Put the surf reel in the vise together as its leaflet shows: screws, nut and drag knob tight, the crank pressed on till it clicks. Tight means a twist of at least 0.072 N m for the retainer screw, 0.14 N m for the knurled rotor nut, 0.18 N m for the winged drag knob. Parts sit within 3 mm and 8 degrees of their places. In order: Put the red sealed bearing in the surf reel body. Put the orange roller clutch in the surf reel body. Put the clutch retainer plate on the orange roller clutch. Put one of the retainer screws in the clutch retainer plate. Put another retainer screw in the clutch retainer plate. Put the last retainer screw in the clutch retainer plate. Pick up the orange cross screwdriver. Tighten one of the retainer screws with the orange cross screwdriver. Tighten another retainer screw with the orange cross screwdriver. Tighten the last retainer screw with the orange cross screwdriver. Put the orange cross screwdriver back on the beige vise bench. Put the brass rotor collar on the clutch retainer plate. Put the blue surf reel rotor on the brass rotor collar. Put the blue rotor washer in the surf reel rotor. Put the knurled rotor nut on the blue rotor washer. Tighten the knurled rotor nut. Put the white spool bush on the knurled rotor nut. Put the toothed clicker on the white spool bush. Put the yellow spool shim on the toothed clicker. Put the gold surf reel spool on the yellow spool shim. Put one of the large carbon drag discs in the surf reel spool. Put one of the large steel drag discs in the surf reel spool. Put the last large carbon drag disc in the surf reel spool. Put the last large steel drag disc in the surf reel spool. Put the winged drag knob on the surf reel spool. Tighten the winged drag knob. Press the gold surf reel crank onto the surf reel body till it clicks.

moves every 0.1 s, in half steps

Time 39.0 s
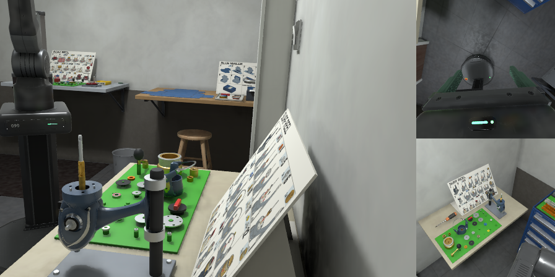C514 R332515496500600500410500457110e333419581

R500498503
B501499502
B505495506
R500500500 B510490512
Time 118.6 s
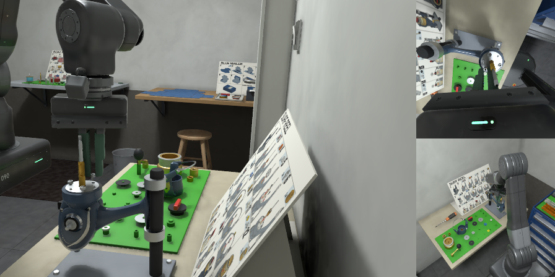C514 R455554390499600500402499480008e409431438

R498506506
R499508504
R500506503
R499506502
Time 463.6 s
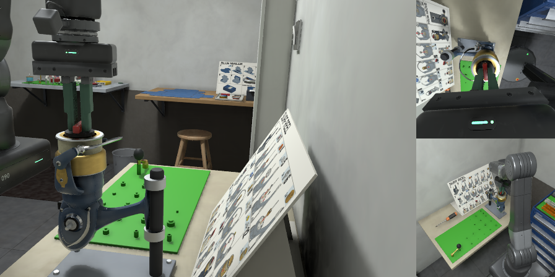C514 R452534385500600500400500493009e398425442

hold
R493500499499502502500
R493500499499518502500
R494500498500536500500
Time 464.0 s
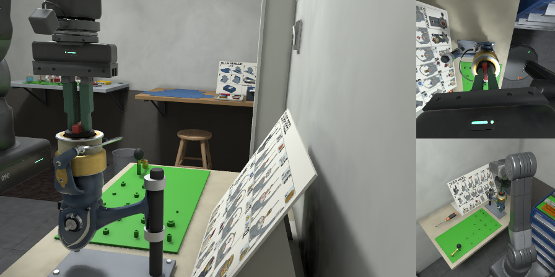C514 R452534385500600500400500503009e398425442

R494500498500544500500
R493500499499542502500
R493500499499526502500
hold
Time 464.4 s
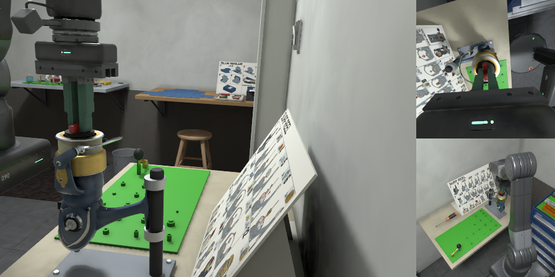C514 R452534385500600500404500527009e398425442

hold
R493500499500518503500
R491500498500538503500
R491500498500544500500
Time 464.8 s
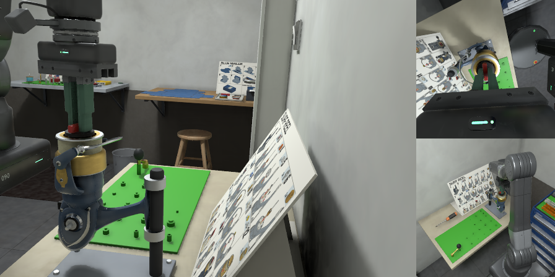C514 R452534385500600500410500543010e398425442

R490500499500542500500
R497498500500490500500
hold
hold
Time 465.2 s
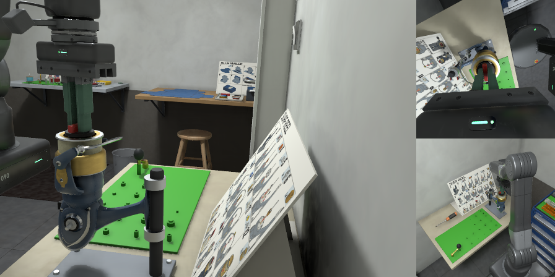C514 R452534385501600500409500541009e398425442

R497498503499502502500
hold
R499498502499506502500
R498498499499514502500
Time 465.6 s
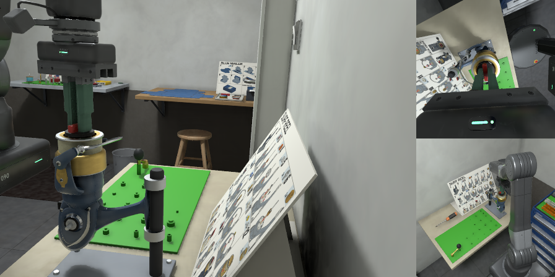C514 R452534385500600500409500541009e398426442

R498498499499516502500
R498498499499512502500
hold
R500498500
hold
R500498500498502499500
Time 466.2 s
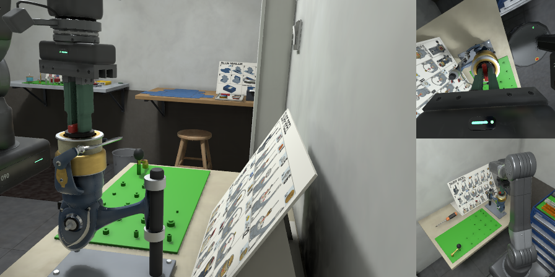C514 R452534385499600500411499546011e399426442

R498498499498492499500
R498498499500484500500
R498498499500482500500
R499498502500484500500
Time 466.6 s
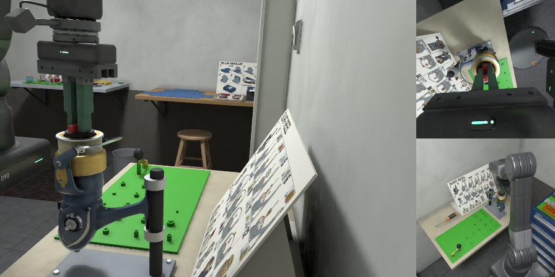C514 R452534385499600500407499538009e399426442

R499498502500488500504
hold
hold
hold
hold
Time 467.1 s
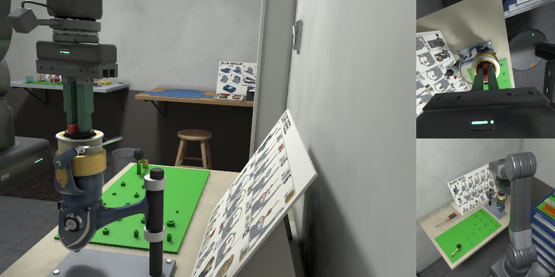C514 R452534385499600500406499534009e399426442

hold
R499498502500496500515
hold
R499498502
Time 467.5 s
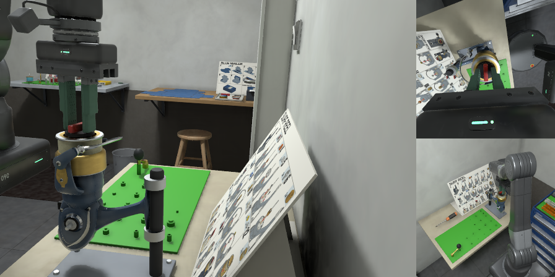C514 R452534385499600500406499533024e399426442

hold
R499490502
R497468503
R499456520501490498500
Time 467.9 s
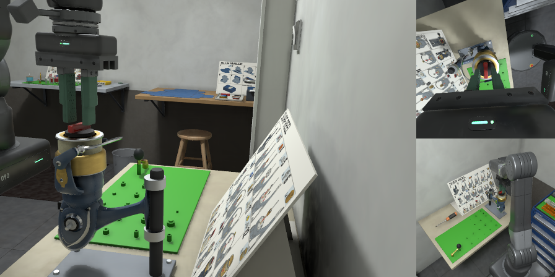C514 R452530385499600500405499532024e397425443

R499466560507462501500
R500482595513438503508
R502490612517426504500
R500496621519422503500
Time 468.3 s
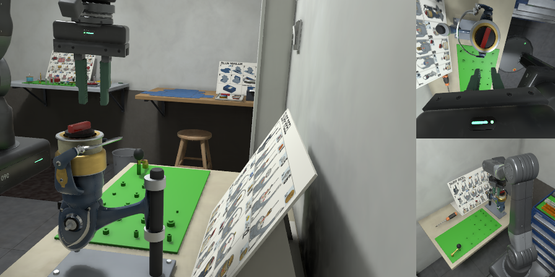C514 R452526405495600509401496486024e393422450

R496504622519420503500
R494512621519420506500
R497518618514422512500
R499526615507426514500
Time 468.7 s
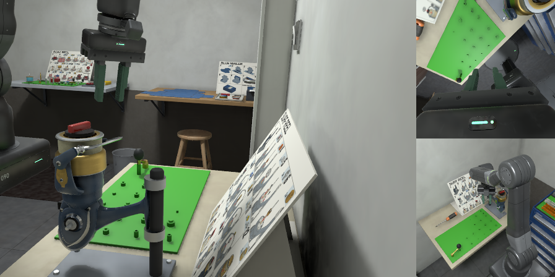C514 R452529431482598513426495433032e393421458

R499538609501428517500
R498550604499430520500
R498558601496430520500
R498560598494430519500
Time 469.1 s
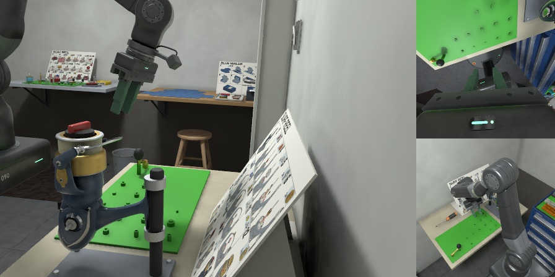C514 R452540454465594496473486405032e403424468

R498558595496432517500
R496558594497432519500
R498554595496432520500
R500552595496432520500
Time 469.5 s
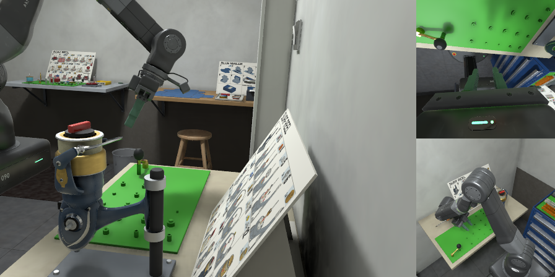C514 R452551472460588475520482404032e414431485

R499552594497432519500
R500554592496432517500
R506556595496432517500
R509556597497432519500
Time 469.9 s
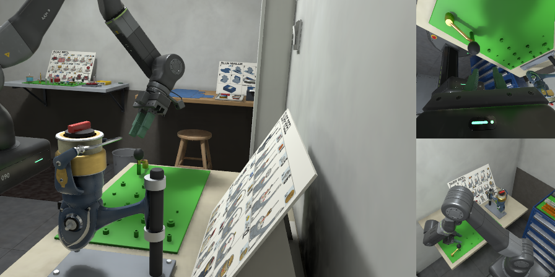C514 R453565496468580450572486432032e420442506

R508556596497432519500
R505554593497434519500
R505550586497440516500
R506546570498452512500
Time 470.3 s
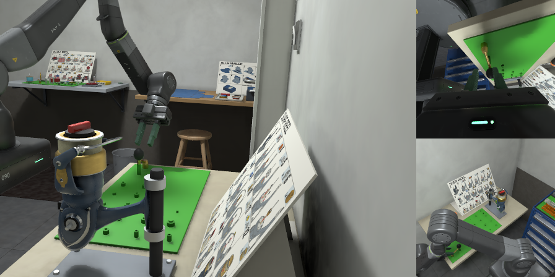C514 R455577516485575436596496473032e420455527

R505546544499470507500
R503542521502486504500
R502528507502496501500
R500514500
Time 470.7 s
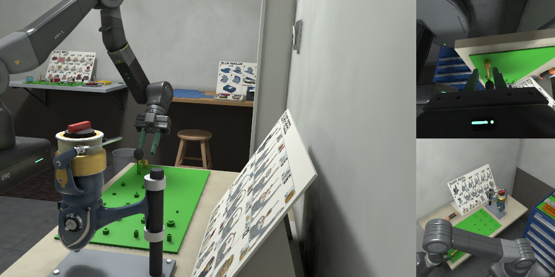C514 R456584520489575434599499483032e420462535

R500506497
R500502497
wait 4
R500498497
R500498494
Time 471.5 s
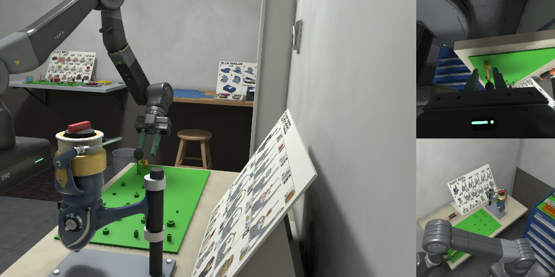C514 R456585520489575434599499483032e421463535

hold
hold
hold
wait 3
R501510490500496500500
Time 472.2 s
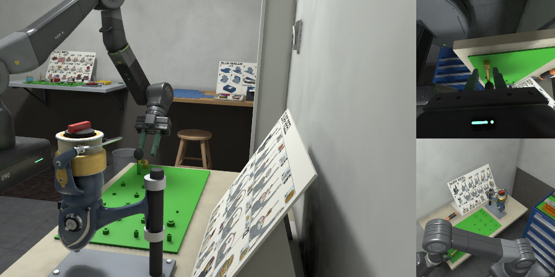C514 R456585519490575434599499484032e421463535

R503518481
R501524477500498500500
R500524479500498500500
R496518483
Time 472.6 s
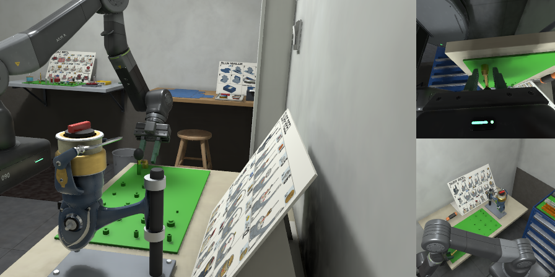C514 R457591515491575434599499486032e423466535

R496512489
R498508493
R498504496
R497500497
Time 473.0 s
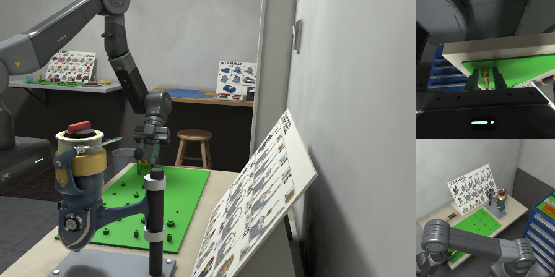C514 R456592514491575434599499486032e424467535

hold
hold
R498498499500500500478
hold
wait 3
